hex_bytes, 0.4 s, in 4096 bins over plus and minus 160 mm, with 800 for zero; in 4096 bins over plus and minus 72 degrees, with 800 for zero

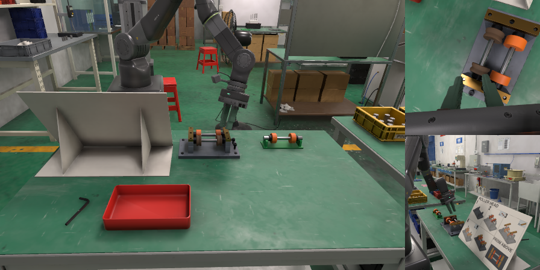R 90 391 833, -24 93 -29, -49 15 86, 30. Base. Camera 504, 1 46 89, 100 -2 0

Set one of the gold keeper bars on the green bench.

A54973832996A3B522B97800800800
